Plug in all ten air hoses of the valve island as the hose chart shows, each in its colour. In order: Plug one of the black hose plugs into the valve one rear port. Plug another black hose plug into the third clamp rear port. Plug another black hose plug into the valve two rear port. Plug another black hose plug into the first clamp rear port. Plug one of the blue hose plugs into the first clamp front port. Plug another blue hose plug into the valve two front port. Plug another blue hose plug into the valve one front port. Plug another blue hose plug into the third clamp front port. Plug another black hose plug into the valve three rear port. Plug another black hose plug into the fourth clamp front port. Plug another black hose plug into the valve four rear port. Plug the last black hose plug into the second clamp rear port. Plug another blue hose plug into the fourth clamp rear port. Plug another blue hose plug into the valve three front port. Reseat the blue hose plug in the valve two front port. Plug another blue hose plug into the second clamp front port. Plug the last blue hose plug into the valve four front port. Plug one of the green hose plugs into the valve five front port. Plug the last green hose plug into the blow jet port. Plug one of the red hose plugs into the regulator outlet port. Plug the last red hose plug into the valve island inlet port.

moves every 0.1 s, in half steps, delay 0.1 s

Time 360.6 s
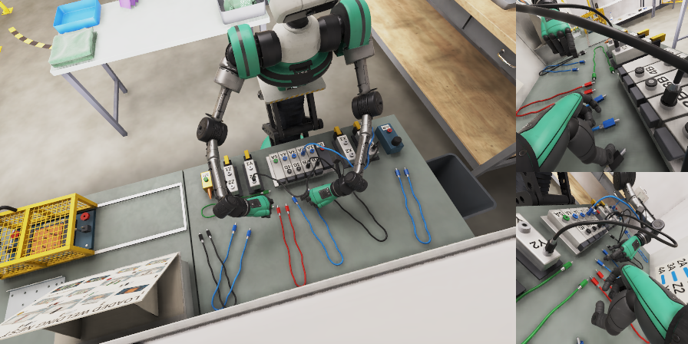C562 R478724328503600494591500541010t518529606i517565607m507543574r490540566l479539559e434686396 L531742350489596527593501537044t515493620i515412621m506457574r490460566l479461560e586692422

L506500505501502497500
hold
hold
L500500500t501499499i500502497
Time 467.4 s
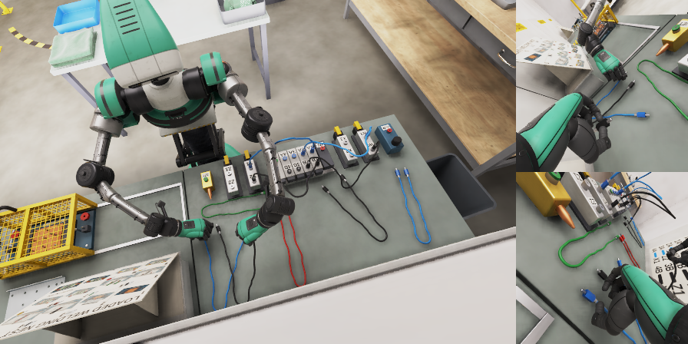C562 R419739309510596476592500538011t517528607i518566608m507543574r490540566l478539560e324691356 L472708302503599487598500522003t518466606i518442608m507455563r490457556l478458551e478672390

R507498503507502503500
R515496504515502504500
R525496505525504507500
R533496506528506509500
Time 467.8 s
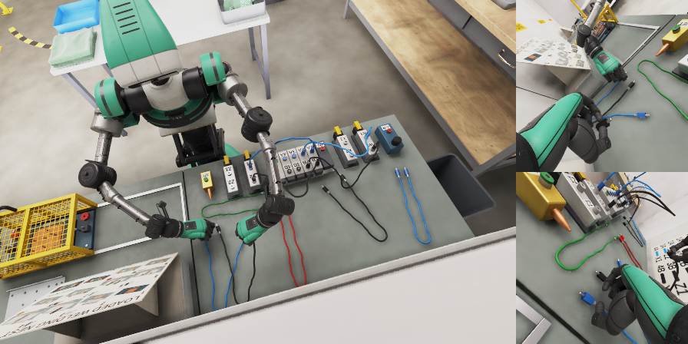C562 R421739310507599485593499537011t517528607i518565608m507543574r490540566l478539560e330691355 L472708302503599487598500522003t518466606i518442608m507455563r490457556l478458551e478672390

R540496509531506513500
R541498510531506513500
R540502511528506509500
R535506512525506507500
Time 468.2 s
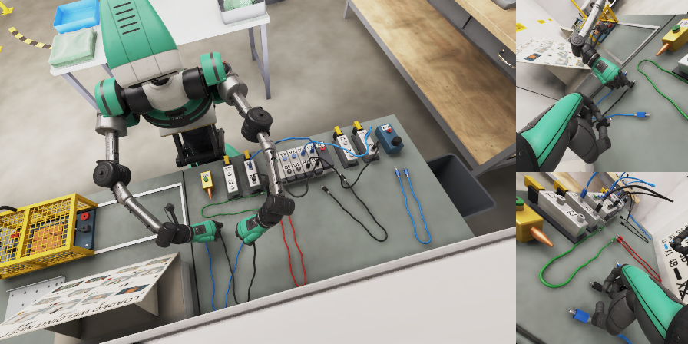C562 R429739313499600506595499533011t517528607i518566608m507543574r490540566l478539560e347689355 L472708302503599487598500522003t518466606i518442608m507455563r490457556l478458551e478672390

R527508511516506506500
R517508507511504505500
hold
hold
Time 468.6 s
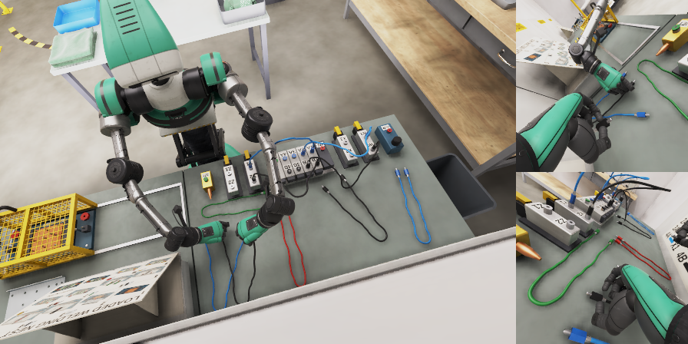C562 R433741315496599515595500530011t517528607i518566608m507543574r490540566l478539560e356688357 L472708302503599487598500522003t518466606i518442608m507455563r490457556l478458551e478672390

R500498500
hold
hold
R500502500500498500500
R501506502500494500500
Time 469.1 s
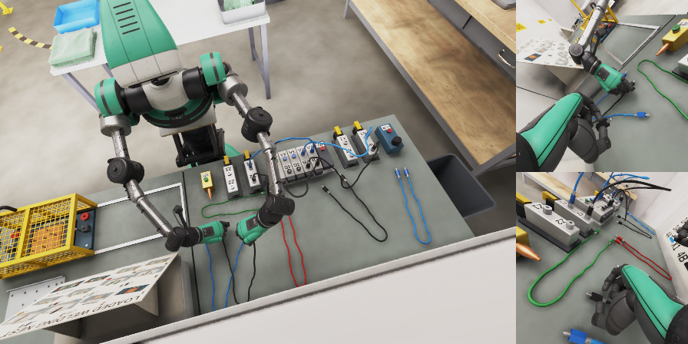C562 R433740315496599515595500530011t517528607i518566608m507543574r490540566l478539560e356688357 L472708302503599487598500522003t518466606i518442608m507455563r490457556l478458551e478672390

R502510503500490500500
R502512503500488500500
R501512502500490500500
R501510502
